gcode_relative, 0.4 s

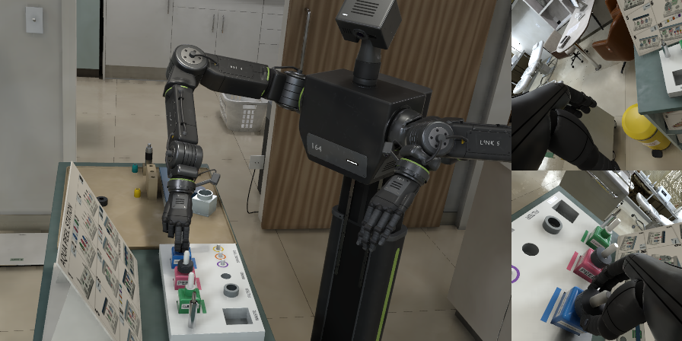R 551 -90 94, -1 -1 -100, 70 71 -1, 25, tips 11 20 104, 20 58 105, 5 58 104, -8 34 48, -18 34 44. L 453 344 289, 0 0 -100, -100 0 0, 81, tips 13 10 103, 18 -89 104, 3 -90 105, -11 -90 102, -24 -88 86. Base. Camera 1403 860 836, -69 -61 -39, -69 71 11

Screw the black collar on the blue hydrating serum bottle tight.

T1 G91 G1 X0.6 Y-1.2 Z0.1 A0.1 B-0.1 C-36.9 S10.2
T1 M100 (thumb) 1.2 0.5 -0.3
T1 M100 (ring) 0.1 0.9 -1.0
T1 M100 (little) -0.3 0.9 -0.8
T2 G91 G1 X0.0 Y-0.4 Z0.1
